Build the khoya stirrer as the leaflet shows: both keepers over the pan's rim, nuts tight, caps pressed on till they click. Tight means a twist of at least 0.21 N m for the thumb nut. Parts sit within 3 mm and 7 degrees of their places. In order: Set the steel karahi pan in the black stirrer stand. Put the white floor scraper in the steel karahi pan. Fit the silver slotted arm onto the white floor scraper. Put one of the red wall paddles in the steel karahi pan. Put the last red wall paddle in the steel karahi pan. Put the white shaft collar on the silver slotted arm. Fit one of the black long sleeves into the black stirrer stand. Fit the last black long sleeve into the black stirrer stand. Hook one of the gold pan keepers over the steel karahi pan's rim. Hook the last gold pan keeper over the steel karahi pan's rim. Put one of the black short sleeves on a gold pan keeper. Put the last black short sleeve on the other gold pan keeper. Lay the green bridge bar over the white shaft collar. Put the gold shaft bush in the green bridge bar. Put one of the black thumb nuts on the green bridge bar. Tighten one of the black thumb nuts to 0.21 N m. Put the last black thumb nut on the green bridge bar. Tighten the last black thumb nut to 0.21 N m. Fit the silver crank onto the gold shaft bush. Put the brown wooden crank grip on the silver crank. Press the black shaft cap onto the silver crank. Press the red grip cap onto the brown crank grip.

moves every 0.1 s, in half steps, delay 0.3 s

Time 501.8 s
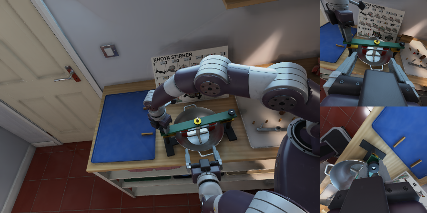C553 R471696359500600500424500565031e521595341 L510680325494540592600500506094e531592255

R501498498502590501500
R501498498502590501500
R501498498500588500500
R501498498500588500500
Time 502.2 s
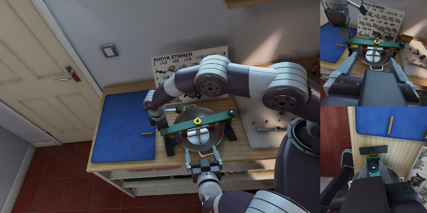C553 R471697359501600500479500598031e521595341 L510680325494540592600500506094e531592255

R501498498502588501500
R501498498502588501500
R501498498500588500500
R501498498500588500500
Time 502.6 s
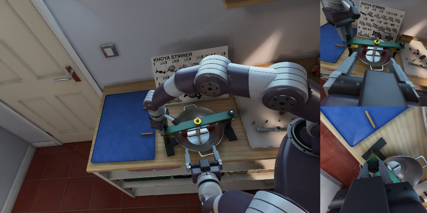C553 R471697359500600500544500590031e521595341 L510680325494540592600500506094e531592255

R501498498500590500500
R500498500500590500500
R500498500500588500500
R500498500500588500500
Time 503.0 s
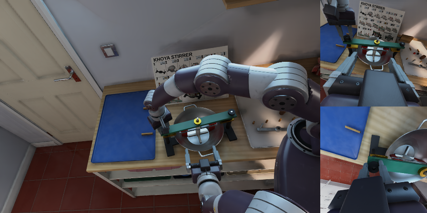C553 R471697359500600500590500544031e521595341 L510680325494540592600500506094e531592255

R500498500500588500500
R500498500500588500500
R501498498500588500500
R501498498500588500500
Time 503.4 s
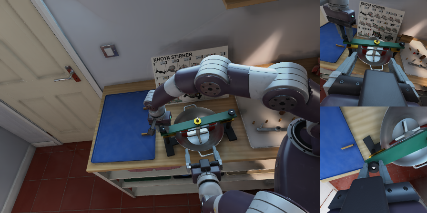C553 R471697359500600500598500479031e521595341 L510680325494540592600500506094e531592255

R501498498500590500500
R501498498500590500500
R501498498500586500500
R501498498500570500500
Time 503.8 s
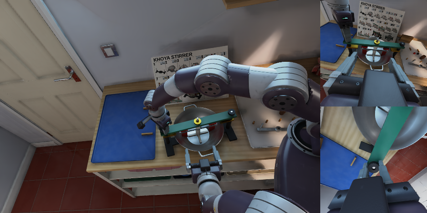C553 R471697359500600500564500423031e521595341 L510680325494540592600500506094e531592255

R501498498500550500500
R501498498500528500500
hold
hold
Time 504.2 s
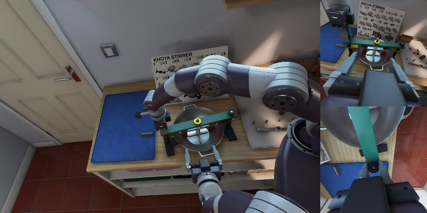C553 R471697359500600500509500400031e521595341 L510680325494540592600500506094e531592255

R501498498500500500514
R501498498500500500509
hold
hold
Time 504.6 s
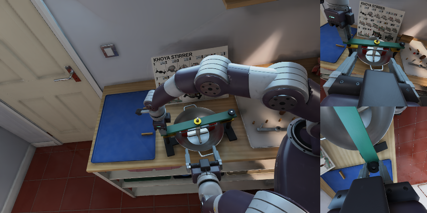C553 R471697359500600500496500400031e521595341 L510680325494540592600500506094e531592255

hold
hold
hold
hold
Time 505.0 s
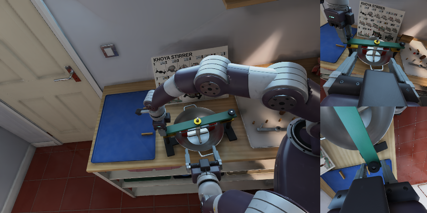C553 R471697359500600500496500400045e521595341 L510680325494540592600500506094e531592255

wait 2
R502498497500478500500
R502498497500454500500
R501496498500430500500
R501496498500412500500
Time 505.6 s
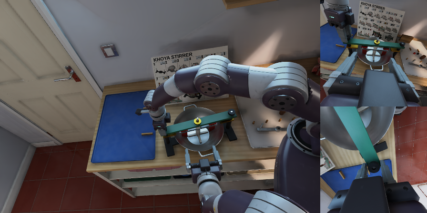C553 R471697359500600500498500400040e521595341 L510680325494540592600500506094e531592255

R501498498500400500500
R503498500500398500500
R503498500500400500500
R502498497500400500500
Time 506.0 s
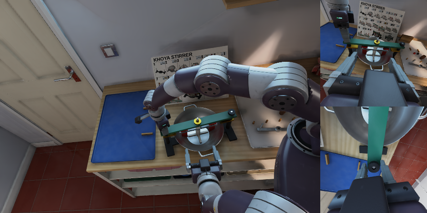C553 R471697359500600500552500414040e521595341 L510680325494540592600500506094e531592255

R502498497500398500500
R503498500500400500500
R503498500500400500500
R501498498500400500500
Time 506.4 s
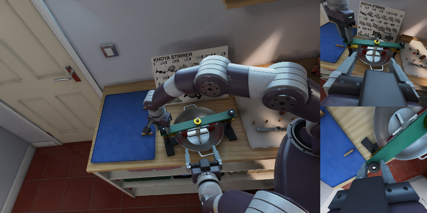C553 R471697359500600500596500473040e521595341 L510680325494540592600500506094e531592255

R501496498500400500500
R501496498500400500500
R504496498500400500500
R504498498500398500500
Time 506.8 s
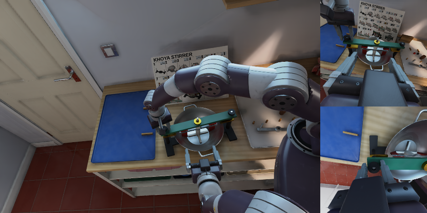C553 R471697360500600500589500546040e521595341 L510680325494540592600500506094e531592255

R501498498500400500500
R501498498500400500500
R501498498500400500500
R502498497500400500500
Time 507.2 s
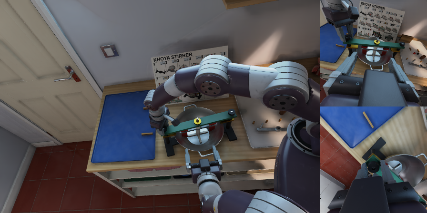C553 R471697360500600500533500594040e522595341 L510680325494540592600500506094e531592255

R502498497500398500500
R502498497500400500500
R501498498502400501500
R501496498502398501500
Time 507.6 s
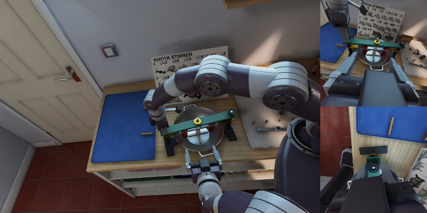C553 R471697359500600500460500592040e522595341 L510680325494540592600500506094e531592255

R501496498500398500500
R501498498500400500500
R501498498500400500500
R502498497500400500500
